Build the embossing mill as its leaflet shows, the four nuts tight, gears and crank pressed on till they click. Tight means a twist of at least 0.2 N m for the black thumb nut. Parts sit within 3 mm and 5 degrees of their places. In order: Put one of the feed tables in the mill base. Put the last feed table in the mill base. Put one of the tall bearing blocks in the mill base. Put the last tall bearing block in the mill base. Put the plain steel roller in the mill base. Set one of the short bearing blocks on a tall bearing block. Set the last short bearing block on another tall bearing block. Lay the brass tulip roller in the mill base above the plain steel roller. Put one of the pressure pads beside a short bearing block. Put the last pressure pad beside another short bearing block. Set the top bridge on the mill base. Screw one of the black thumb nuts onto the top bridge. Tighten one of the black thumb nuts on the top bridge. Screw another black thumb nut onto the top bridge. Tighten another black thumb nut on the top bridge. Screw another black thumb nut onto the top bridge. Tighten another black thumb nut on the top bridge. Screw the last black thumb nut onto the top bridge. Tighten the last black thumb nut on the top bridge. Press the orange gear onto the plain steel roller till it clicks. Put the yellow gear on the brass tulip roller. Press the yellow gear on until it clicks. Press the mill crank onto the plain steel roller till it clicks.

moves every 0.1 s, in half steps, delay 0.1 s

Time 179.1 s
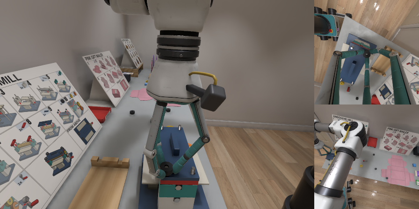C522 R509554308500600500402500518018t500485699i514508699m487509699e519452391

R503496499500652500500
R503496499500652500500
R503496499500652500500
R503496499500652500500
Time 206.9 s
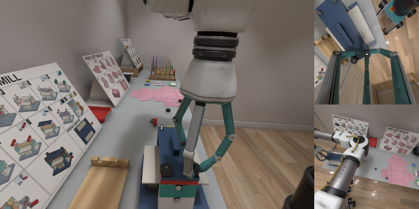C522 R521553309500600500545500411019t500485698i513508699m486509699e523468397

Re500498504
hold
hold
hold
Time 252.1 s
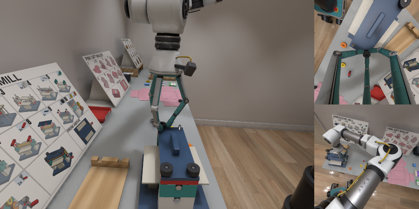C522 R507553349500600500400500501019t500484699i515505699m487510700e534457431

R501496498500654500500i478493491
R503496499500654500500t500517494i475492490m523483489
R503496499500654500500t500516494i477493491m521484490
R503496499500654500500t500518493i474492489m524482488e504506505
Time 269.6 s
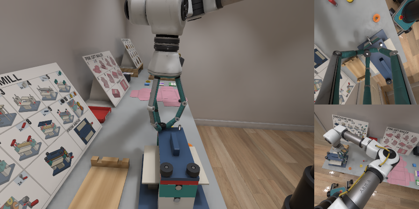C522 R507554349500600499544500410019t500485698i517506699m490510699e536464432

R505496498501572498500t501521492i464493485m522475487
R504496497500578500500
R502496496500560500500t501521493i466497487m522471486
Rt501520493i464500487m520469486
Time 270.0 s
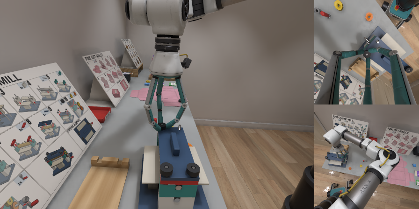C522 R507554349500600500515500401018t500486698i515503698m490513699e536465432

Rt501520493i464502487m519467486
hold
Rt501521493i463504487m518465486
R502496496
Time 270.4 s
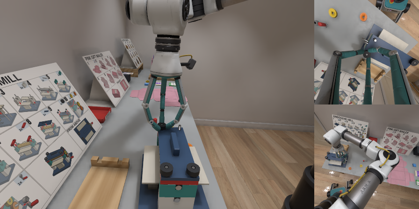C522 R507554349500600500500500400018t500486698i515502698m490513699e536465432

Rt501516495i474497491m518476490
Rt500505498i491500497m505491497
Rt500500499i501500500m500501500
Rt500499500i501501500m499501500
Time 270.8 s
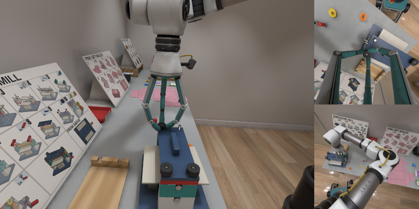C522 R507554349500600500500500400018t500485698i516501698m490513699e536465432

Rt500499500i501502500m498501500
Rt500499500i501503500m497501500
Rt500495500i503505500m493502500
Rt500491500i505509500m491500500
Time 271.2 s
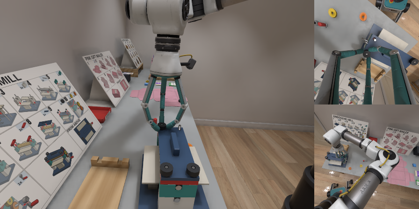C522 R507554349500600500500500400024t500482699i518503698m488515699e536465432

Rt500493501i503507501m492499500
Rt500497501i501505501m496498500
R503494499i500502501m498498500
R504472505500498500500e501480510
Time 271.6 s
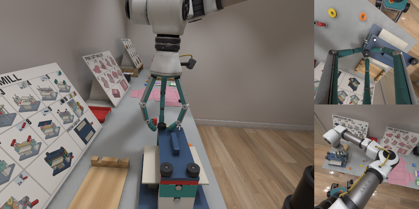C522 R507554349500600500500500400038t500474699i522511699m479514699e536465432

R507450513500492500500e506472519
R513442543500474500500
R522452576502452501500
R531470610502434501500
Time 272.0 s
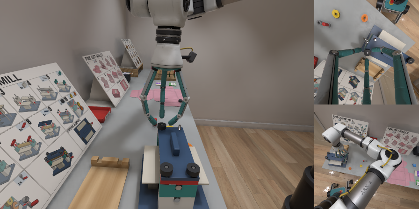C522 R508549351500600499504499400038t500475700i522512699m478513699e537462434

R536484631500420500500
R539492642501414498500
R540496645501410498500
R542496646503410499500
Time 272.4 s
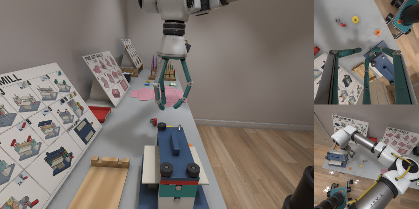C522 R512545370500600499542500409038t500475700i522512699m478513699e549456450

R540498645502408501500
R540496645502408501500
R540498645500408500500
R540496645500408500500
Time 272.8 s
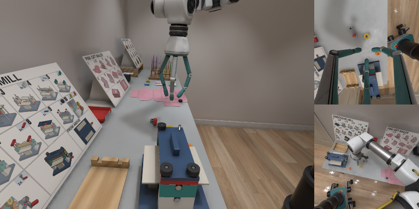C522 R518545393500600500580500440038t500475700i522512699m478513699e567449464

R540496645500408500500
R540496645500408500500e618448539
R539496646502410501500e615454531
R541498647502410501500
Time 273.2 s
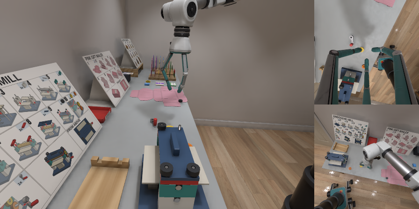C522 R524545416500600499599500486038t500475700i522512699m478513699e586440472

R542498646502408501500
R542498646500408500500
R540496645500408500500
R539496646500408500500e575480504
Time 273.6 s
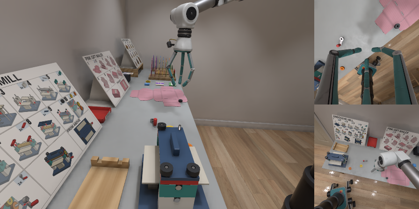C522 R531545439500600500594500534038t500475700i522512699m478513699e603434475

R539498646502408501500
R539504646502408501500
R537516641502412501500
R533546623500422500500e521520503
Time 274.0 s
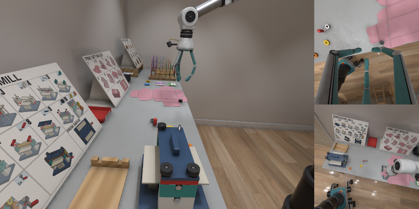C522 R537545463500600500567500575038t500475700i522512699m478513699e614430475

R526580598500436500500
R518612562502458501500
R510628533502476501500
R504620514
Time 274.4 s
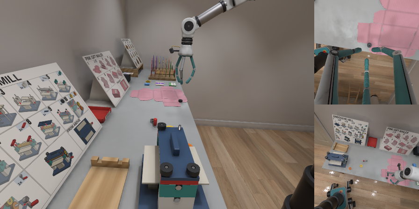C522 R541556480501600499535501594038t500475700i522512699m478513699e616433476

R503598504e445542500
R502562501
hold
R502510496
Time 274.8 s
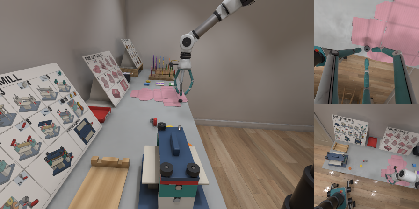C522 R542573482501600500531500595038t500475700i522512699m478513699e608439476

hold
hold
hold
hold
hold
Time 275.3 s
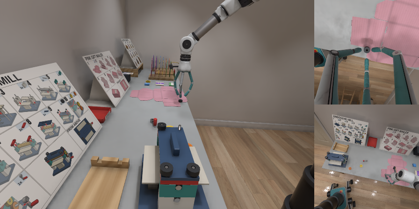C522 R541575482500600500531500595038t500475700i522512699m478513699e607440476

R501518498
R500540500
R500552500
R500548500
R501532498
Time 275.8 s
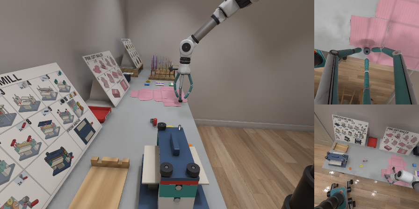C522 R541580482500600500531500595038t500475700i522512699m478513699e603441476

hold
hold
hold
hold
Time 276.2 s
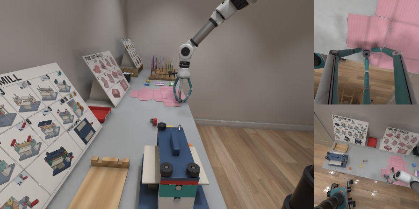C522 R541584482500600500531500595038t500475700i522512699m478513699e600443475

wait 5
Rt500505500i496498500m504497500
hold
Rt500505500i496498500m504497500
Rt500505500i496498500m504498500
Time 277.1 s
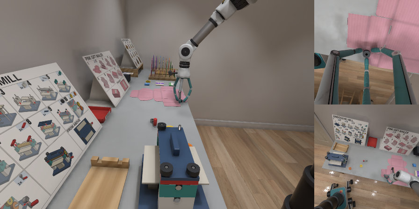C522 R541584482500600500531500595031t500479700i519511699m481511699e600443475

Rt500505500i496498500m504498500
Rt500505500i496498500m504498500
Rt500501500i496498500m501500500
Rt500505498i494496498m506496498
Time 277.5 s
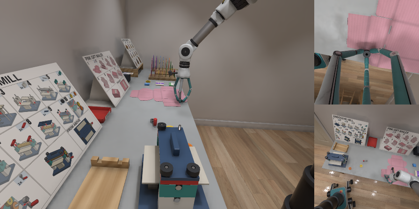C522 R541584482500600500531500595022t500483700i516509700m484509700e600443475

Rt500510496i488493495m513492495
Rt500512496i485491494m516490494
Rt500509497i489493495m512492495
hold
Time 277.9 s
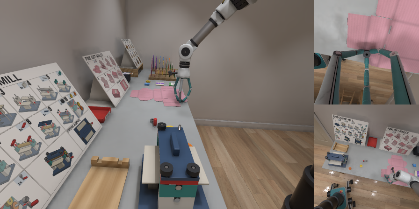C522 R541584482500600500531500595020t500484699i514509699m485509699e600443475

hold
R501470494
R500442487500494500500
R497418460500480500500
